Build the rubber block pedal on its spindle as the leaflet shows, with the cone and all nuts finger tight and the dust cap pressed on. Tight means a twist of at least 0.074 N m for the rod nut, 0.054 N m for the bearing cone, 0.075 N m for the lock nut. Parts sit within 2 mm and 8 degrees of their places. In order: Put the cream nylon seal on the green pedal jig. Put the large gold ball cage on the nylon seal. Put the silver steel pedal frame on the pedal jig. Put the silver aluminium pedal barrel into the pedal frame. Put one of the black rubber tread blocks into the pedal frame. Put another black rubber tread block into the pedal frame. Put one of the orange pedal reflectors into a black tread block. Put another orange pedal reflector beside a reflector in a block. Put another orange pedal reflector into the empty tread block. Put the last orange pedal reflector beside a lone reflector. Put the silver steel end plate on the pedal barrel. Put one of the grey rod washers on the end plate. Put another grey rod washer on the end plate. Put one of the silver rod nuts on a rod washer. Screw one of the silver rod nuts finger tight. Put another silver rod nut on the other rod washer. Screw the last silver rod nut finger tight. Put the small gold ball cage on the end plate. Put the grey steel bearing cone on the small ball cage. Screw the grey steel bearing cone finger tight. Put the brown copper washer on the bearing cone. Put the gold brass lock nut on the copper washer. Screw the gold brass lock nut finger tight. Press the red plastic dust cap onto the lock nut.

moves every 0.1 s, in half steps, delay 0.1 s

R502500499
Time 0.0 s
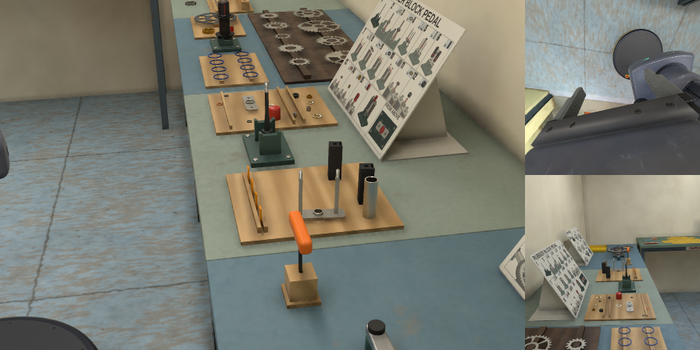C528 R342569616500600500557500418110e336497533

B504499496
B513495485
B525490470
B536485457
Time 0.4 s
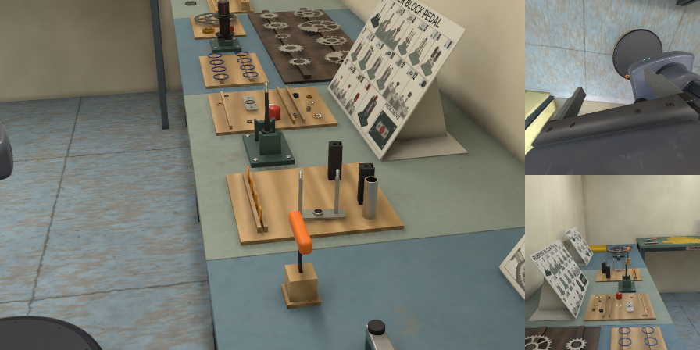C528 R348569616500600500554500416110e338497533

B545481446
B552478437
B555476433
B555476433
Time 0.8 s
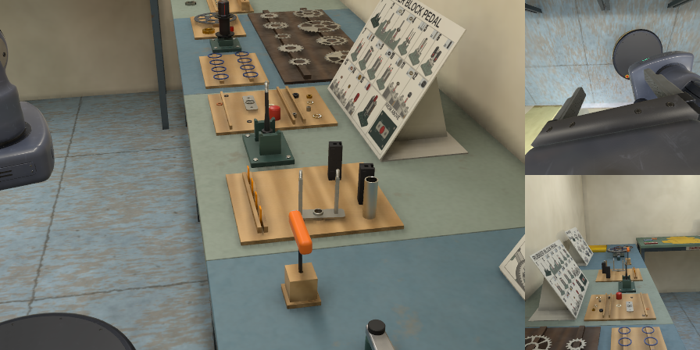C528 R385569615500600500539500408110e358497534

B553477436
B549480441
B540484452
B530488464
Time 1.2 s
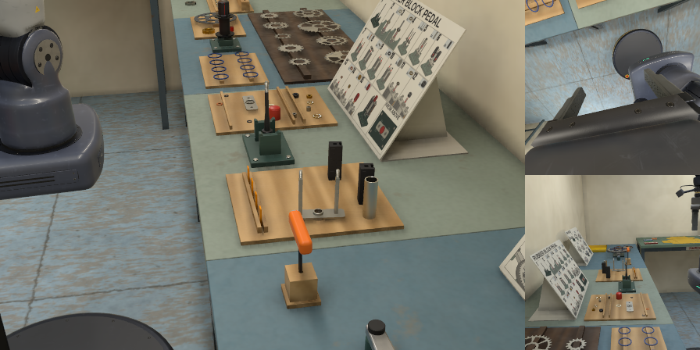C528 R424569606500600500521500402110e383497532

B518492478
hold
R494498499
hold
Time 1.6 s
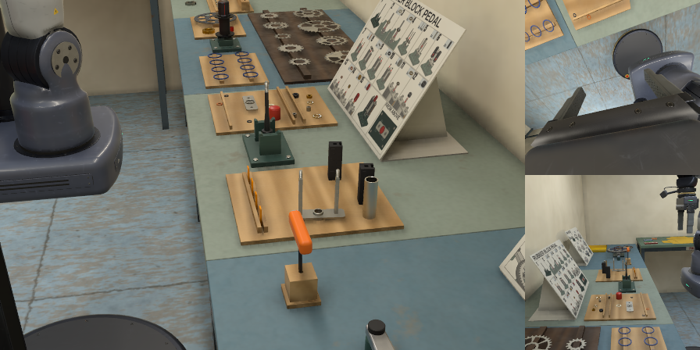C528 R434569601500600500515500401110e392497529

hold
hold
hold
R512508497500502500497
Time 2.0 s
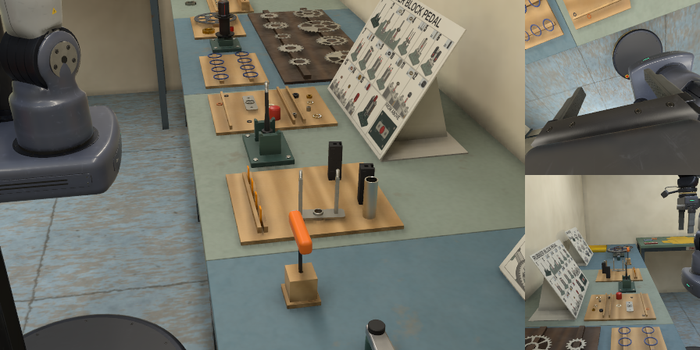C528 R434569601500600500515500401110e392497529

R528520495500504500492
R541530497500506500500
R550536495500506500494
R555540496500508500500
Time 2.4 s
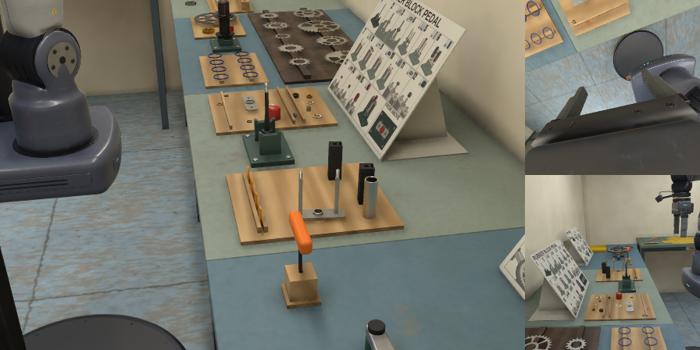C528 R440574601500600500512500401097e393496532

R558542497500508500494
R560546496502508499500
R563546494501510497495
R560542493499508498500
